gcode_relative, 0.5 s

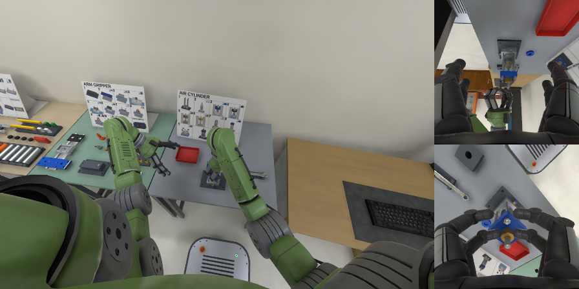R 423 45 178, 0 0 -100, -71 70 0, 27, tips 18 -26 131, 18 17 131, -18 17 131, -18 -17 131. L 449 281 201, 0 -65 -76, 100 0 0, 126, tips 18 74 147, 18 -74 147, -18 -74 147, -18 74 147. Base. Camera 105 12 844, 58 8 -81, 14 -99 0

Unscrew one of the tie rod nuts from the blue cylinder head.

T1 G91 G1 X0.0 Y0.0 Z0.0 A0.0 B0.0 C0.0 S16.1
T1 M100 (thumb) 0.0 6.8 -1.0
T1 M100 (index) 0.0 -3.4 -1.5
T1 M100 (middle) 0.0 -3.9 -1.6
T1 M100 (ring) 0.0 3.8 -1.6
